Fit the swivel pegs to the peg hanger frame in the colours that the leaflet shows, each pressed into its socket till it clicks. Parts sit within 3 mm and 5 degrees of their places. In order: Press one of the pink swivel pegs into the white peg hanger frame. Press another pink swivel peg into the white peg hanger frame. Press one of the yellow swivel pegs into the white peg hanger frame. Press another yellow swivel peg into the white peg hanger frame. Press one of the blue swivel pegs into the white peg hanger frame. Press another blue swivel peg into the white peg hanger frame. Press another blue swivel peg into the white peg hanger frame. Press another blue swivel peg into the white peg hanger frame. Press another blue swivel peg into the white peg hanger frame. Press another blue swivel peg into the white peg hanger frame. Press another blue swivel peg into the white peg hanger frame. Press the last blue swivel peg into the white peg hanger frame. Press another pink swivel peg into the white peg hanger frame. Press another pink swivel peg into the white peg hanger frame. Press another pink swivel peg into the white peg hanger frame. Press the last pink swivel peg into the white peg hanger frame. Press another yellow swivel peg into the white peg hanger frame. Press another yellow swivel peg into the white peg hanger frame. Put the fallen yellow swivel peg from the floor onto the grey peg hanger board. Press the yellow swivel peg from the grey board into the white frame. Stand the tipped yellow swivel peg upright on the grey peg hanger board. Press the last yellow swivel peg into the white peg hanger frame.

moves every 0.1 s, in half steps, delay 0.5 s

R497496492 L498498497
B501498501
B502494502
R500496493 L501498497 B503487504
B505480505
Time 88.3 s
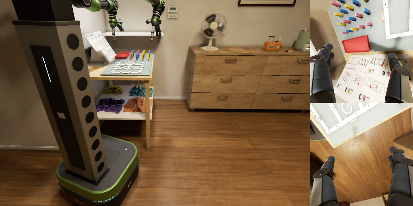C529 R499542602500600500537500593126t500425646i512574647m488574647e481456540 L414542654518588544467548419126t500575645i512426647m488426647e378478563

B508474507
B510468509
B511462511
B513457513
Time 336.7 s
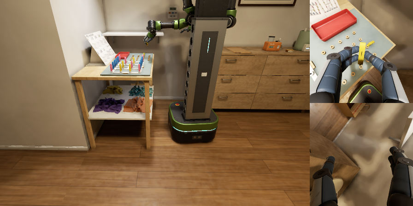C529 R583554728464573558434436539126t500425646i512574647m488574647e660515650 L476563691451571551571499570008t500513645i512489647m488488647e576509645

L506518505512504506500
L508530509521506512500
L512538511527508515500
L514540510531506520500
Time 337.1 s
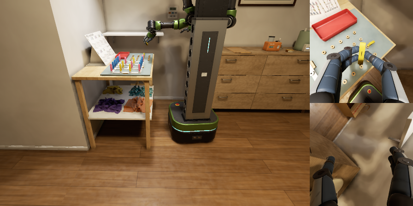C529 R583554728464573558434436539126t500425646i512574647m488574647e660515650 L476563691451571551571498570008t500513645i512489647m488488647e576509645

L514538510533502523500
L515534504533496526500
L516532501533494526500
L515528494531490527500
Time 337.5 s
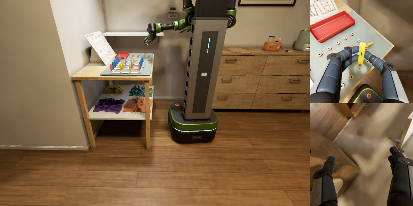C529 R583554728464573558434436539126t500425646i512574647m488574647e660515651 L477566692450565558573496568008t500513645i512489647m488488647e576510645

L514526493529486528500
L515522487525482529500
L516522481523478530500
L519520478520474530500
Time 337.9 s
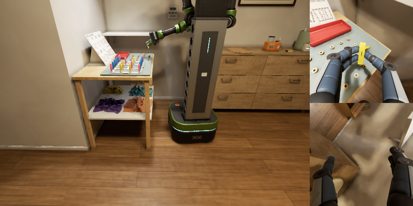C529 R583554728464573558434436539126t500425646i512574647m488574647e660515651 L479572694443546568575494566008t500513645i512489647m488488647e575510648

L519518475518472529500
L519514475514474527500
L516514477510476522500
L509526484
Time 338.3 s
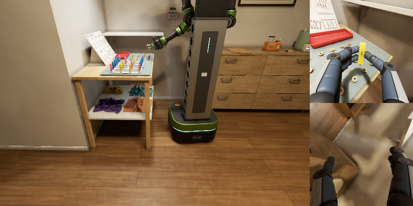C529 R583554728464573558434436539126t500425646i512574647m488574647e660515651 L481576692430522569569495572008t500513645i512489647m488488647e574510651

L504538492
L501544497
L502542499
L501532497
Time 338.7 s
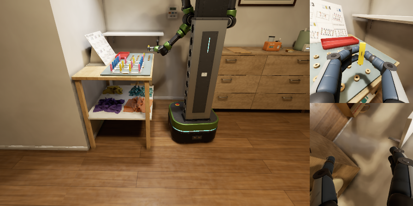C529 R583554728464573558434436539126t500425646i512574647m488574647e660515651 L484578689420505560560497580008t500513645i512489647m488488647e573510653

L502520499
hold
hold
hold
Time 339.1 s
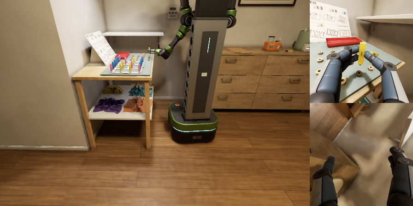C529 R583554728464573558434436539126t500425646i512574647m488574647e660515651 L484584687417501556556498583008t500513645i512489647m488488647e568512652

hold
L499506498
L499512498
L499516498
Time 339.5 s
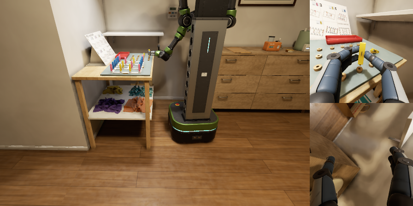C529 R583554728464573558434436539126t500425646i512574647m488574647e660515651 L485588687417501556556498583008t500513645i512489647m488488647e564513651

L500516500
L502516499
L502514499
L502514499
L500512500
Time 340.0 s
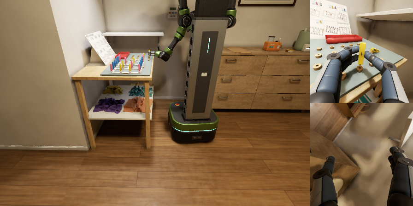C529 R583554728464573558434436539126t500425646i512574647m488574647e660515651 L484589687417501556556498583008t500513645i512489647m488488647e563513651

L499510498
L499508498
hold
L502502499
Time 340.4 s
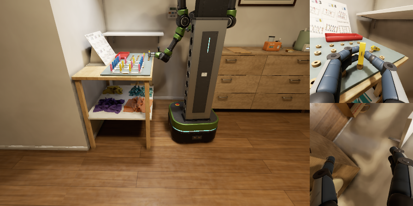C529 R583554728464573558434436539126t500425646i512574647m488574647e660515651 L485592687417501556556498583008t500513645i512489647m488488647e558514650

hold
hold
Lt500493497i500507497m500507497
Lt500501500i500501500m500501500
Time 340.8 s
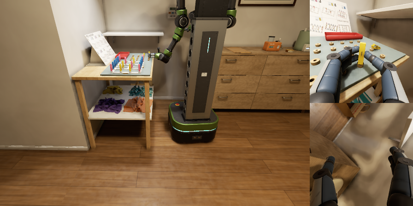C529 R583554728464573558434436539126t500425646i512574647m488574647e660515651 L484593687417501556556498583008t500513645i512489647m488488647e556514649

Lt500502500i500498500m500499500
Lt500502500i500497500m500497500
Lt500503500i500496500m500496500
Lt500507500i500492500m500492500
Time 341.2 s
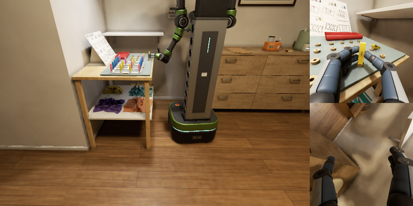C529 R583554728464573558434436539126t500425646i512574647m488574647e660515651 L484593687417501556556498583008t500513645i512489647m488488647e556514649

Lt500509500i500490500m500491500
hold
Li500496500
Lt500501500
hold
